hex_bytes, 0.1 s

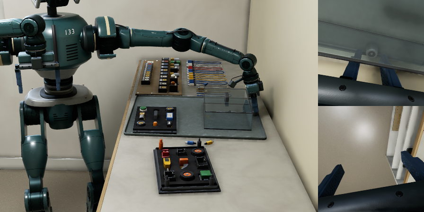R -397 503 1431, 0 100 0, 97 0 23, 110. L 419 731 1826, 22 98 -1, 8 -1 100, 35. Base. Camera 772, 0 37 93, 100 0 0

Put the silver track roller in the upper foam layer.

8008008008008008000008057F881D800800800AF7800800800
